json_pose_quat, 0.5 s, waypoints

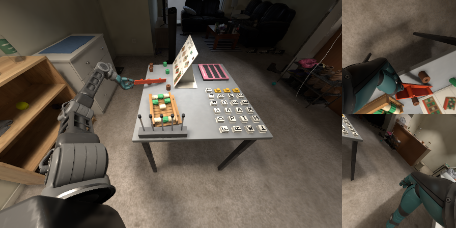R 433 -365 162, 0 0 -100, 100 0 0, 96, tips 15 -12 123, 21 106 124, 4 106 125, -13 107 122. L 292 843 69, 96 -24 -13, 14 -1 99, 0, tips 16 -40 124, 17 -53 125, 6 -45 63, -11 -44 55. Base. Head 63 49. Camera 195 70 557, 30 59 -75, 89 -45 0
{"right": {"position": [0.433, -0.365, 0.162], "rotation": [0.000, -0.707, -0.707, 0.000], "gripper": 0.096, "thumb": [0.015, -0.012, 0.123], "index": [0.021, 0.106, 0.124], "middle": [0.004, 0.106, 0.125], "ring": [-0.013, 0.107, 0.122]}, "left": {"position": [0.292, 0.843, 0.069], "rotation": [0.524, 0.589, 0.470, 0.398], "gripper": 0.000, "thumb": [0.016, -0.040, 0.124], "index": [0.017, -0.053, 0.125], "middle": [0.006, -0.045, 0.063], "ring": [-0.011, -0.044, 0.055]}, "base": [0.000, 0.000, 0.000], "head": [1.100, 0.850]}

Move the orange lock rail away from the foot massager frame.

{"right": {"position": [0.433, -0.366, 0.162]}, "left": {"position": [0.292, 0.843, 0.047], "rotation": [0.502, 0.624, 0.440, 0.407], "thumb": [0.023, -0.076, 0.103], "index": [0.024, -0.021, 0.105], "middle": [0.006, -0.044, 0.064], "ring": [-0.010, -0.043, 0.056]}, "head": [1.098, 0.851]}
